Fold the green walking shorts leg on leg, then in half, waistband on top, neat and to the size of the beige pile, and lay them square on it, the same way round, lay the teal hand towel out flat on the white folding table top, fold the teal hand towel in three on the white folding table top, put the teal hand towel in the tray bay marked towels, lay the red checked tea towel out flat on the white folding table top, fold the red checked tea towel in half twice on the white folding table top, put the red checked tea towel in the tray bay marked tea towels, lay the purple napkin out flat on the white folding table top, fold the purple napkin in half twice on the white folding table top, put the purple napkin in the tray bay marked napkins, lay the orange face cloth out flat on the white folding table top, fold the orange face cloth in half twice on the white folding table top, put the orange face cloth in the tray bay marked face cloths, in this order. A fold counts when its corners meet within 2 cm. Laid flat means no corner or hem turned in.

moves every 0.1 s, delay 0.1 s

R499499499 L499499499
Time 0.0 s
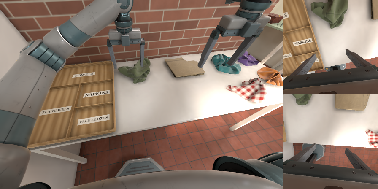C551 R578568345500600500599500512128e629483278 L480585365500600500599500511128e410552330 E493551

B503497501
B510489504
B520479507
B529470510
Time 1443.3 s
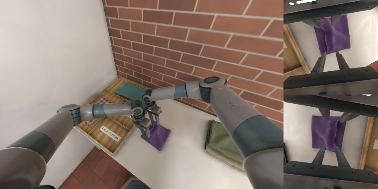C546 R524683351521597485424526560042e577579333 L505683327521597484576474440042e408611320 E502545

R501483497506500509500 L501483499507500509500
R500490498
hold
hold
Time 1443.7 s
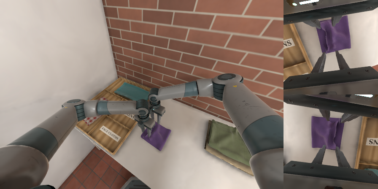C546 R524678351511599491422514562042e588574331 L506678328511599491578486439042e414607325 E502545

hold
hold
R498506500502499502503 L501507500501499502503
R496514502503498504497 L501515501503498504496
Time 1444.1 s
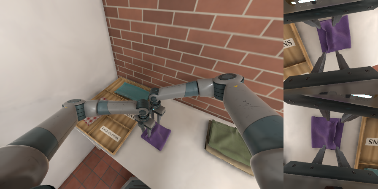C546 R524678351511599492422513561045e589574331 L506678328511599492578487439044e415607325 E502545

R494523504505497507500 L500525502505497507500
R494528506506496508500 L500529504507496508500
R495529505506496508500 L499530504506496508500
R497528503505497506500 L499527503505497506500
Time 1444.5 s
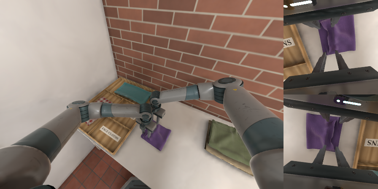C546 R523686353503600497419504559039e591579329 L506687329503600497581496441038e420610324 E502545

R498524502 L498524501
R498521501 L498521500
R498516501 L498516500
R499511500 L498511499
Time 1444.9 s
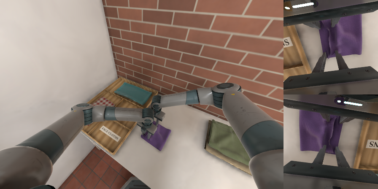C546 R522694354500600499419501558039e591585328 L505694329500600500582500442038e422613322 E502545

R500506500 L499507499
hold
hold
hold
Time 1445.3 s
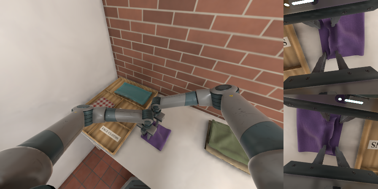C546 R522695354500600500419500558039e591586327 L505696329500600500582500442038e422614322 E502545

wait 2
R500499499500500500494 L500499499500500500494
R500499498500500500490 L501498498500500500489
hold
R501499497500500500493 L501499498500500500495
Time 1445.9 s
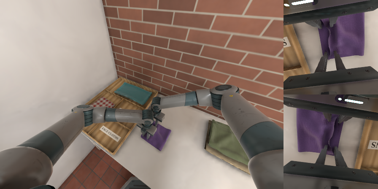C546 R522695354500600500419500558029e591586327 L505696329500600500582500442027e422614322 E502545

L501499498
R501500497500500500495 L501499498500500500495
L502499498
R501500498e498498501 L502499498
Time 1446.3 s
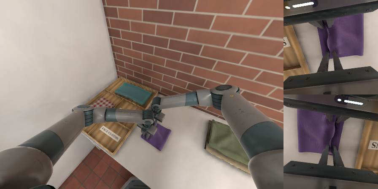C546 R522695353500600500419500558017e592586327 L506696329500600500582500442017e423614322 E502545

R501499498
hold
hold
hold
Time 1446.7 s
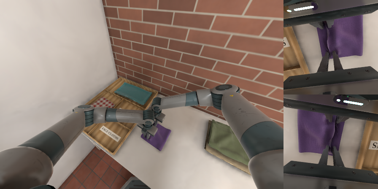C546 R523696353500600500419500558017e591585327 L506696329500600500582500442017e423615322 E502545

hold
hold
R500499499500500500494 L500499499500500500494
hold
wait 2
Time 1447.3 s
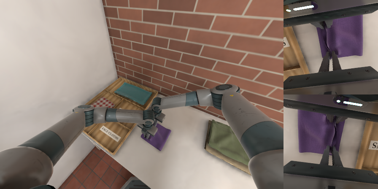C546 R523696353500600500419500558012e592585327 L506696329500600500582500442011e423615322 E502545

R500499499501500500496 L500499499501500500497
L500499499501500500504
hold
R500500499500500500500
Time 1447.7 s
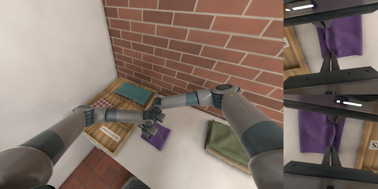C546 R523695353500600500418500558006e592585327 L506696329500600500582500442005e423615322 E502545

hold
R500500499500500500495 L500499499500500500495
hold
R500500499
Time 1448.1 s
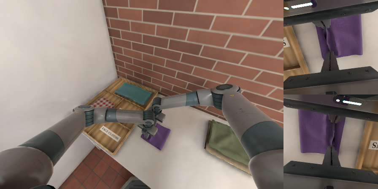C546 R523695353500600500418500558002e592585327 L507696329500600500582500442002e423615322 E502545

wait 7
R500498499499500498500 L499497499499500498500
R499495499498500497500 L499494499498500497500
R498492499497500495500 L498491500496500495500
R497489500496500494500 L498489500496500494500
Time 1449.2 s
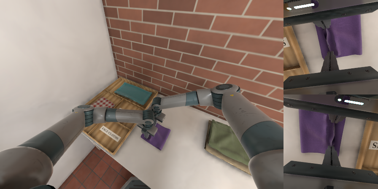C546 R523695353502600499418502558002e590584328 L506695329502600499582498442002e421614322 E502545

R497490500496500494500 L498490500496500494500
R498491500497500495500 L498491500497500495500
hold
R500497499499500498500 L500497499498500498500
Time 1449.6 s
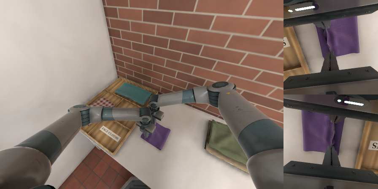C546 R522692353507600495419509558002e587583330 L506692329507600495581492442002e418614321 E502545

L500498499499500499500
L500499499
hold
hold
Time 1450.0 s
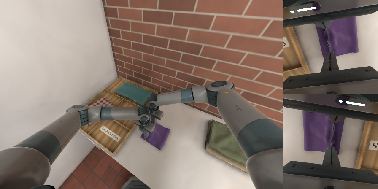C546 R522692353509599494419510558002e586583330 L506692329509599494581489442002e417614321 E502545

R499498499499500498500 L499499500499500498500
R498497500497500497500 L498499501498500497500
R497497502496500494500 L496498502496500494500
R496497503495500493500 L495498502495500493500
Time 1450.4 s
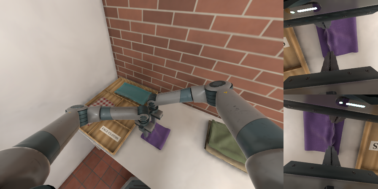C546 R522691353511599492419514557002e583583331 L505692329511599492581486443002e415614321 E502545

R495498503494500491500 L494498503494500491500
R495498503494500491500 L494498503494500491500e481498496
R494498503494500491500 L494498503494500491500
R494497502494500491500 L494498503494500491500
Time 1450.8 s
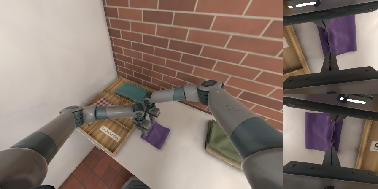C546 R521691354519597486421524556002e576583332 L504691330519597486579476444002e410614319 E502545

R495497501495500492500 L496497503495500492500
R496497500496500494500 L497497502496500493500
L498498501497500496500
R500498500499500498500
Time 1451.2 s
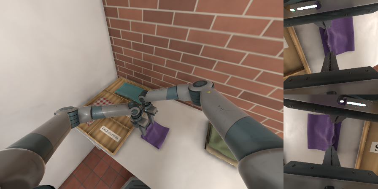C546 R519690355527594481423533555002e567584333 L503691331527594481577467445002e405613318 E502545

hold
R501499499 L501499499
hold
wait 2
R500501499497500496500 L500500499498500496500
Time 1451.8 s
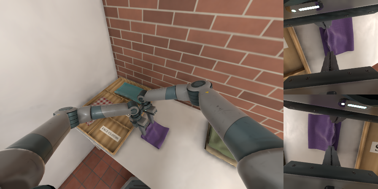C546 R519690355528594480424534555002e566584333 L503691331528594480576465446002e404613317 E502545

R500502500494500492500 L500502499495500492500
R500503500492500489500 L498504499492500489500
R499502500492499488500 L497504500492500488500
R499501499494499491500 L498502499494500490500
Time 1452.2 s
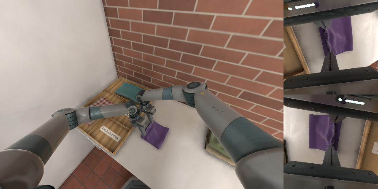C546 R519691356535590474427543552002e556588332 L502691331535590475573457448002e401615315 E502545

hold
R501499499499500497500
hold
hold
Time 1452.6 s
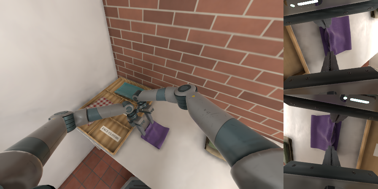C546 R519692356541587471429550550002e551590331 L502692331541586471570450449002e400616313 E502545

hold
R497497501500500500514 L496498501499500501514
R494495503501500501530 L493496503500500501530
R491493505504500505500 L490493506503500505500
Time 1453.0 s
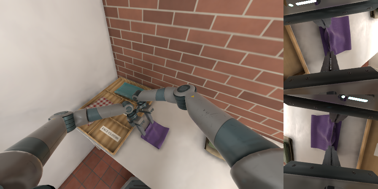C546 R519691356541586471430550550026e550589331 L502692331541586471570450450030e400616313 E502545

R491491507507500510500e521485506 L490491506507500510500
R493488506510500514500e538478507 L492487505510500515500
R496484505512500517500 L496484503512500517500
R498479501513500519500 L498479500513500519500
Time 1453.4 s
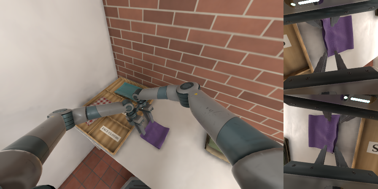C546 R516689358534591476426542553032e556586333 L499689333534591476574458447032e400613315 E502545

R499475499512500519500 L500476499513500518500
R500474497511500517500 L501475498512500516500
R501477496508500513500 L502477498510500513500
R501484497505500508500 L501484498
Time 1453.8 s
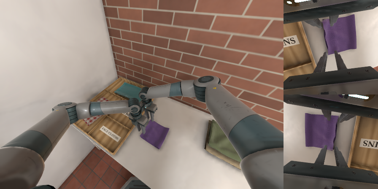C546 R515683358516598489420519557032e573578334 L498683334516598489580480443032e405607321 E502545

hold
hold
L500498499
hold
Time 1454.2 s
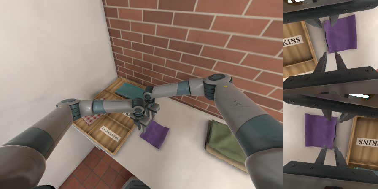C546 R515679358509599494419511557032e580575333 L498680333509599494581489442032e408605324 E502545

hold
hold
hold
R508503495501500502493 L509502495501499501493
R516507490502499503481 L519506490502499503481
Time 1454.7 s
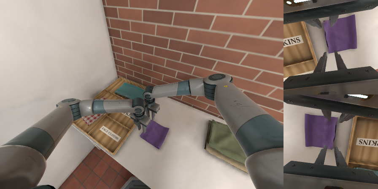C546 R515679358509599494419511557032e580575333 L498679333509599494581489442032e409605324 E502545

R527512484503498504500 L529511485502498504500
R534515480503497505487e540505487 L536515482503497505487e545512504
R535518478504497505500 L537519479504496506500e548514501
R533520477504497506500 L536521478504497506500
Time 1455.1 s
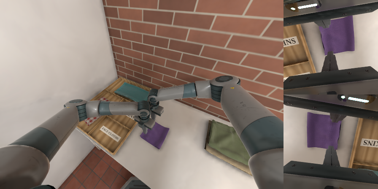C546 R523683354505600497417506556000e593576329 L507683329505600496583494444000e422609325 E502545

R531524478 L534525479
R530526481501498503500 L532527480502499502500
R527524484 L528524482501499501500
R524519485 L524518484
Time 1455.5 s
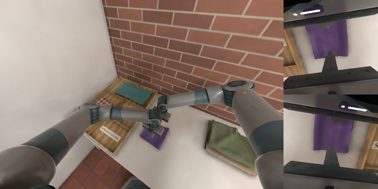C546 R532690348501600500416500554000e601579325 L516690324500600499584499446000e432613324 E502545

R519512487 L520511486
R517506488 L517507488
R515503489 L515503489
R515501489 L513502490
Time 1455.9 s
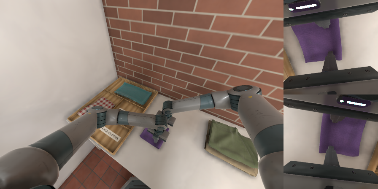C546 R539695344500600500415500553000e607582321 L523695319500600500584500446000e439617321 E502545

R515500489 L513500490
R515499490 L514500489
R514499490 L515498489
R513499491 L514498489
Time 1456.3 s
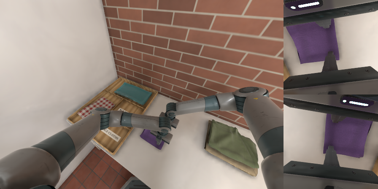C546 R544695341500600500415500553000e612582319 L528696317500600499584500446000e444618320 E502545

R512499492 L512498491
R510499493 L509499493
L506499496
L503499497
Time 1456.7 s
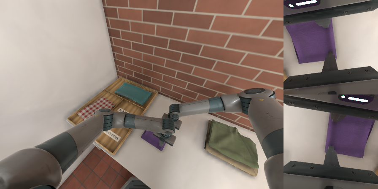C546 R548695339500600500415500553000e615581317 L532695314500600500584500446000e448619319 E502545

R501499498
hold
hold
hold
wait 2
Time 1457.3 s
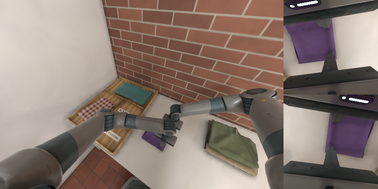C546 R549695338500600499415500553000e616581316 L533695313500600500584500446000e449619319 E502545

R498498499
L498499499
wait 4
R500493499 L500493499e501494504
R501487499501500500514 L500487498500500500514
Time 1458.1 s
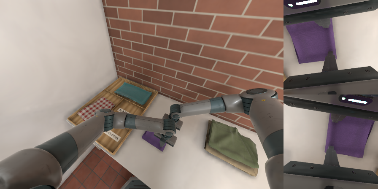C546 R549695338500600500415500553000e616581316 L533695313500600500584500446000e449619319 E502545

R498479500501500500508 L498480499501500500508
R491474502e497484506 L493476502501500500515
R477472511500500500509 L479473510
R463473519500500500519 L464474519500500500517
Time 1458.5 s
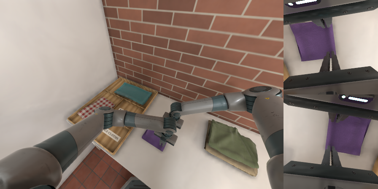C546 R548689339500600501416500554006e617578316 L532690314500600500584500446015e448617321 E502545

R452480524499500499500 L453479525499500499500
R447487526499500498510 L449486528499500498510
R448494525498500497500 L449492528498500498500
R451497524498500497505 L451496528498500497505
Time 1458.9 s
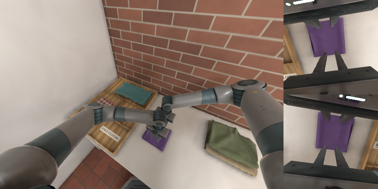C546 R532684347501600499416502553035e603576325 L517684322502600499584498446035e431612324 E502545

R459501521498500497500 L457500524498500497500
R466502518e457505515 L465503519e462492499
R478503511 L477503512
R488501506
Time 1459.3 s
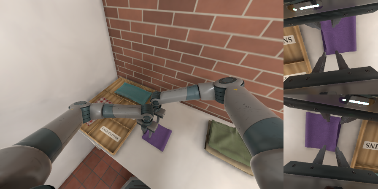C546 R521684354504600497416505553040e589577330 L505684329504600498584495446040e418609324 E502545

hold
L499499500500500500500
hold
hold
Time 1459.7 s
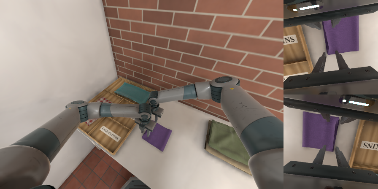C546 R520684354504600497416505553040e588577331 L504684330505600497584495446040e417609324 E502545

hold
hold
hold
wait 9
R500506499500500499505 L500507500500500500505
